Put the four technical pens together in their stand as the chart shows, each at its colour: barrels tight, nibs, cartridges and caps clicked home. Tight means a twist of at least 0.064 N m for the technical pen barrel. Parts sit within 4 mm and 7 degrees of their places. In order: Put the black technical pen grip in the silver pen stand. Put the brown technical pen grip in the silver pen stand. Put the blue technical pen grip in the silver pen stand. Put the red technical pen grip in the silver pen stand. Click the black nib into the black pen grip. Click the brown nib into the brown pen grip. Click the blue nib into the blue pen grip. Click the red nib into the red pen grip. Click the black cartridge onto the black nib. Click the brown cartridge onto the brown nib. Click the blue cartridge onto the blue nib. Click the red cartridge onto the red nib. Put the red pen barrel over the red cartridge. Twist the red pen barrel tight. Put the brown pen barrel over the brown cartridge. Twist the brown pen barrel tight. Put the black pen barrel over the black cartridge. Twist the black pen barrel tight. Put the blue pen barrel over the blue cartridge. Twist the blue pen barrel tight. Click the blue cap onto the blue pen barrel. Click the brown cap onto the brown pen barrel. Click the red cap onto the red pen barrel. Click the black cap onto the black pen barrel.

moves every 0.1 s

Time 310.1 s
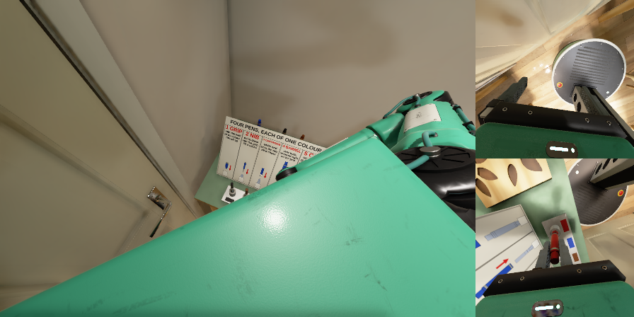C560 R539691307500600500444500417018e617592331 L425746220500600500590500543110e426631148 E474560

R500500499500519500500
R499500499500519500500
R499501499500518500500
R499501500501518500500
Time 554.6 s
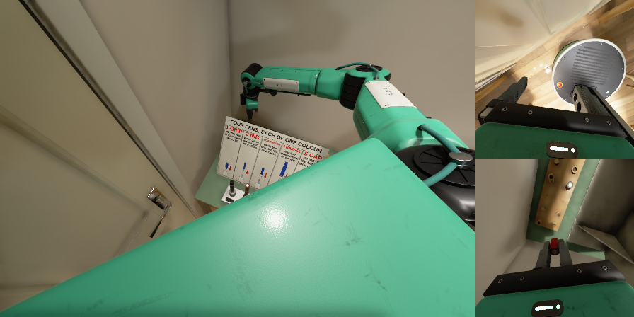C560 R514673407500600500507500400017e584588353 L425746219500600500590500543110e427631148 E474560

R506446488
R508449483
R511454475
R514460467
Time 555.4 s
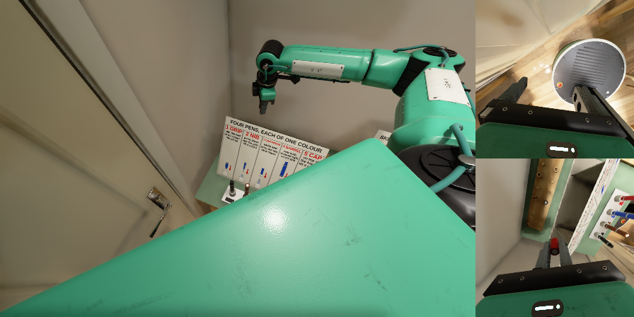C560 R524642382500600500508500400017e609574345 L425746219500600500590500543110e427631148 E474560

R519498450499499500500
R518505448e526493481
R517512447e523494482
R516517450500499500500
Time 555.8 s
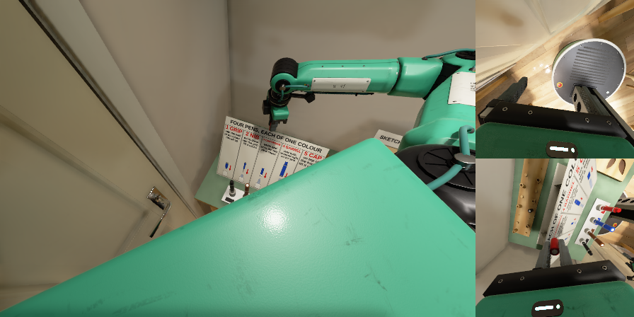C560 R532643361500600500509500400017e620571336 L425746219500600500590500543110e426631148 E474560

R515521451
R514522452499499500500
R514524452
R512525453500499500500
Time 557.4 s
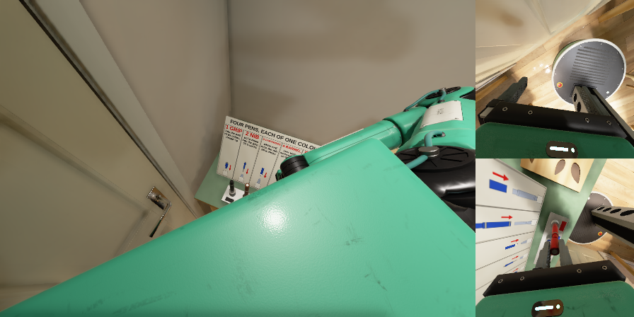C560 R539674307500600500512500401017e623586328 L425746220500600500590500543110e426631148 E474560

hold
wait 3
R501500499
R501501499
R500503499
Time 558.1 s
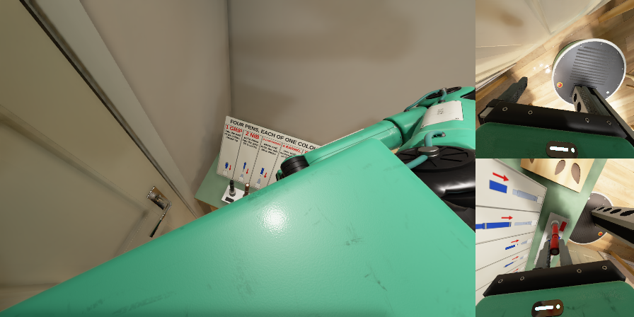C560 R539674307500600500512500401017e623586328 L425746220500600500590500543110e426631148 E474560

R500503499
R500503499
R500502498
R499502498
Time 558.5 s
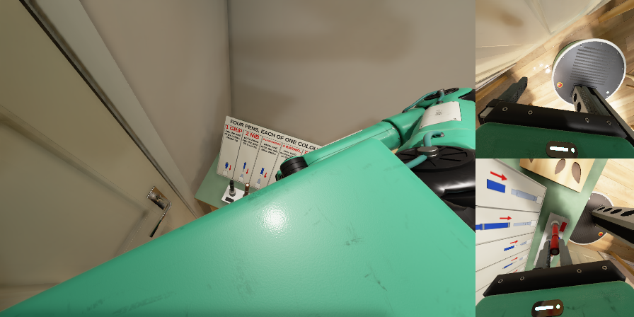C560 R539676307500600500512500401017e623587328 L425746220500600500590500543110e426631148 E474560

R499502499
R500502499
R500502499
R500503499
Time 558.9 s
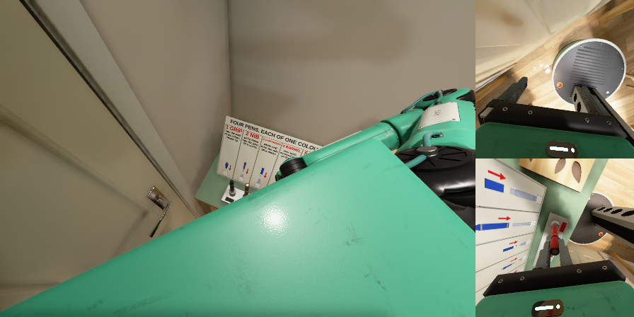C560 R539677307500600500512500401017e622588328 L425746220500600500590500543110e426631148 E474560

R500504499
R500504499
R500504499
R500503499
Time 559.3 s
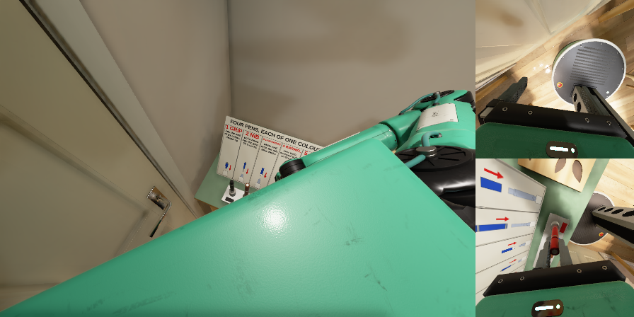C560 R539679307500600500512500401017e622588328 L425746220500600500590500543110e426631148 E474560

R500502499
R500502499
R500502499
R500502499
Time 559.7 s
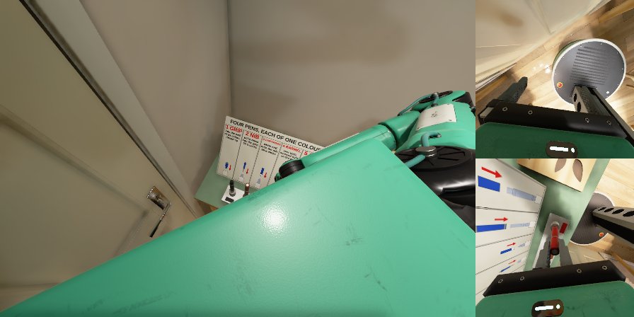C560 R539680307500600500512500401017e622589328 L425746220500600500590500543110e426631148 E474560

hold
R500502499
R500502500
R500503500
R500504500500500500500
R500500500
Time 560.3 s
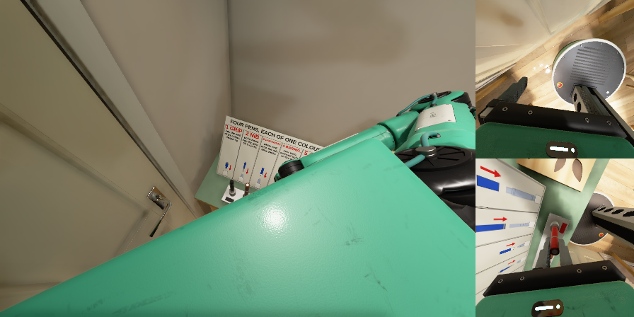C560 R539680307500600500512499401017e621589329 L425746220500600500590500543110e426631148 E474560

hold
hold
hold
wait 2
R500500500501500500517
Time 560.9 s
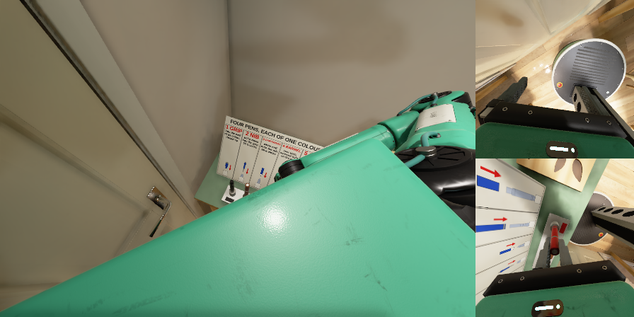C560 R539680307500600499512499401017e621589328 L425746220500600500590500543110e426631148 E474560

R500499500
R500494499
R500487499
R500478500
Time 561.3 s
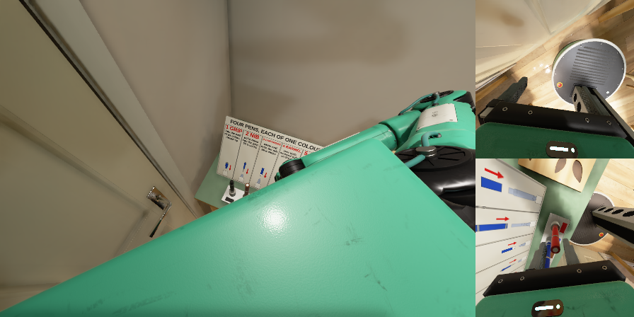C560 R539678307500600500512500401034e622588328 L425746220500600500590500543110e426631148 E474560

R500471504
R502465516
R504464528500501500503
R505466539
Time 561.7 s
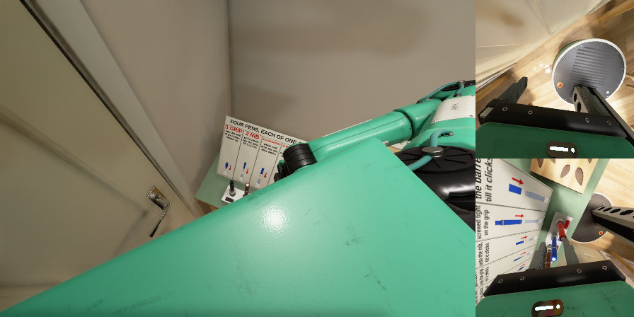C560 R539666312500600500512500401034e626580328 L425746220500600500590500543110e426631148 E474560

R505471543500501500496
R503474545
R501476545
R497477546
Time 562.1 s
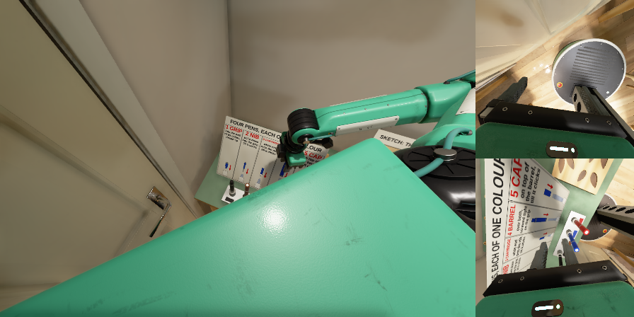C560 R541653332500600500511500401031e630571326 L425746220500600500590500543110e426631148 E474560

R494479547500501500500
R491481548e489496513
R489484548500501500500e486498516
R489487548e484501517
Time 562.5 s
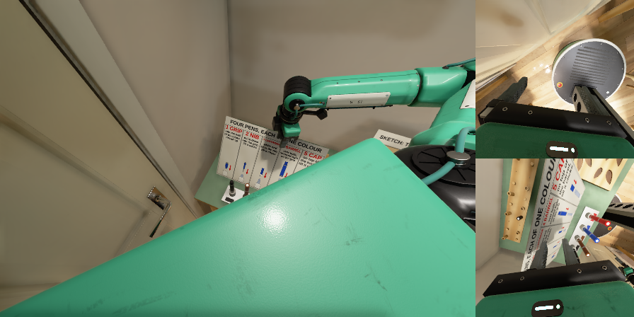C560 R538646353500600499510499400031e626569331 L425746220500600500590500543110e426631148 E474560

R491490549501501500500e484503516
R498496551
R504503551501501500500
R511513548500501500500
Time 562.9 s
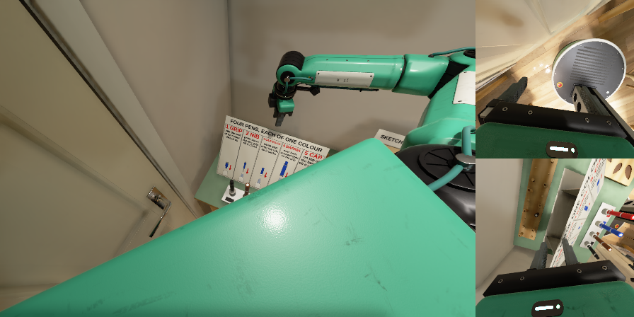C560 R537643374500600499509499400031e620570337 L425745219500600500590500543110e426631147 E474560

R515522544
R515533536501501500500
R513541527
R509548516
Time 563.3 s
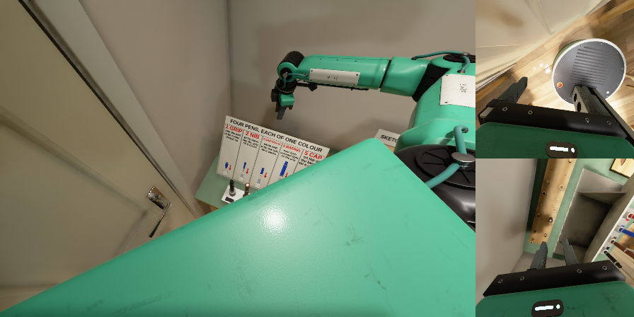C560 R543656390500600499507499400031e616574339 L425745219500600500590500543110e426631147 E474560

R505552509
R501555503
R499554499e483521504
R499554498e481522504
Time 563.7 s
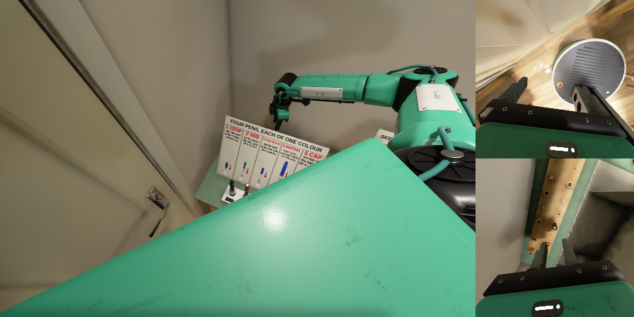C560 R544679393500600499507499400031e609584341 L425745219500600500590500543110e426631147 E474560

R499552499
R499544498
R499533498
R499523498
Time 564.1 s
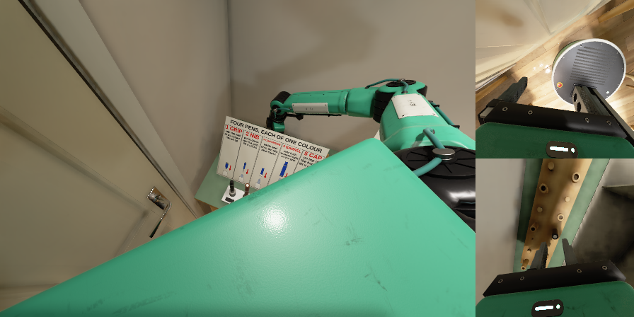C560 R544698393500600499507499400031e602593342 L425746219500600500590500543110e427631148 E474560

R500516498
R500509499
R500505499
hold
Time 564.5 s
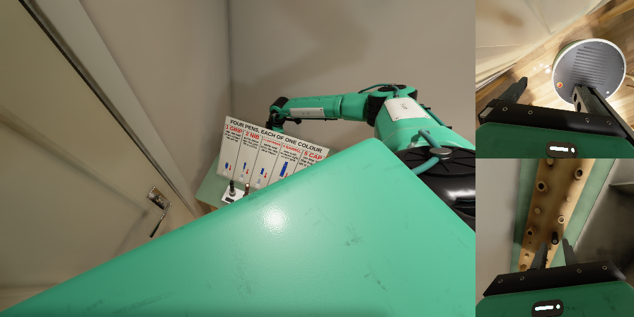C560 R543704393500600500507500400031e600596342 L425746219500600500590500543110e427631148 E474560

hold
R500499499
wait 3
R500503499
R500507499
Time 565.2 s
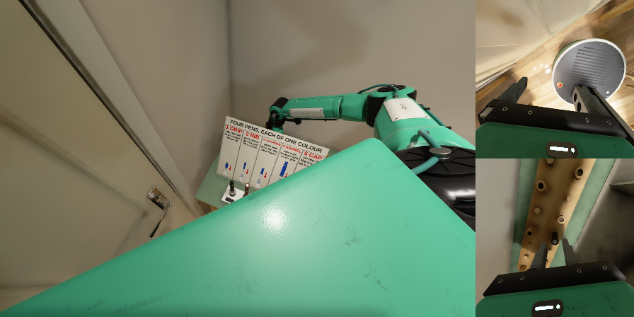C560 R544704393500600500507500400031e600596342 L425746219500600500590500543110e427631148 E474560

R500510499
R499511499
R499513498
R500512498
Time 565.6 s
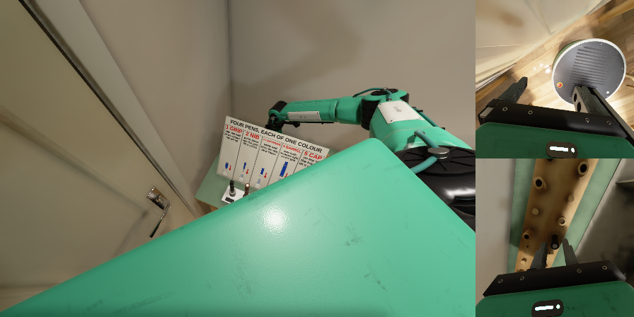C560 R543709393500600500507500400031e597599341 L425746219500600500590500543110e427631148 E474560

R500510498
R500507500
R499504500
R500502499
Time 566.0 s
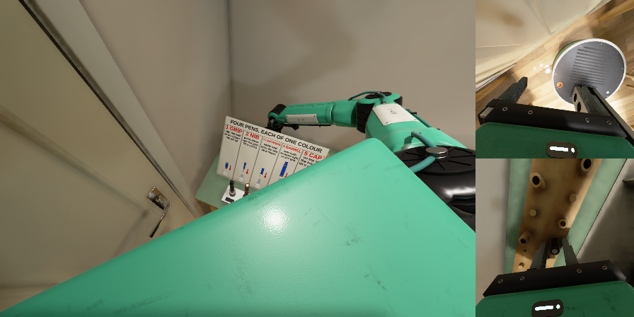C560 R543713393500600500507500400031e595601341 L425746219500600500590500543110e427631148 E474560

hold
R500499499
R500499499500500499469
hold
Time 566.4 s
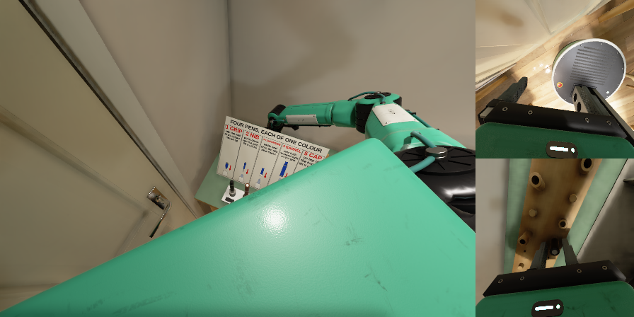C560 R543714393500600500507500400031e595601341 L425746219500600500590500543110e427631148 E474560

R499499499500500500500
hold
hold
hold
R500494499
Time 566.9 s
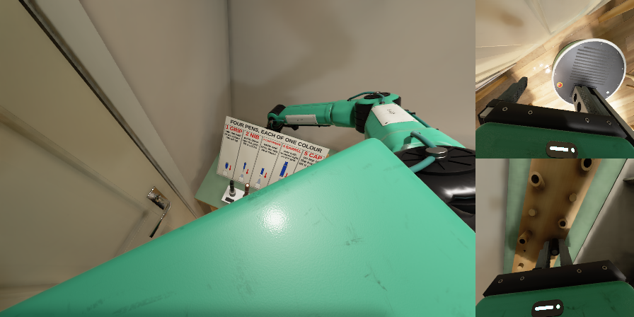C560 R543714393500600500507500400017e595601341 L425746219500600500590500543110e427631148 E474560

R501489499
R501483499
R500477499
R500468499
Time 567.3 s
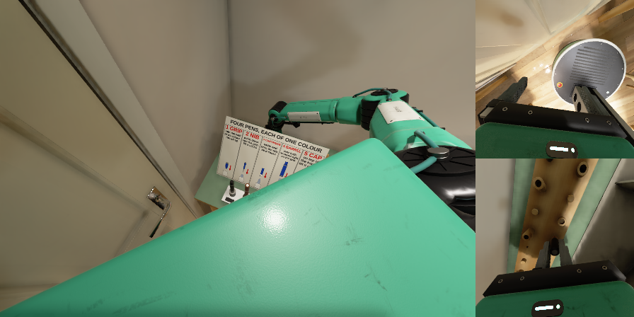C560 R544707393500600500507500400017e598598341 L425746219500600500590500543110e427631148 E474560

R500460499
R500452500
R499446500
R498443501
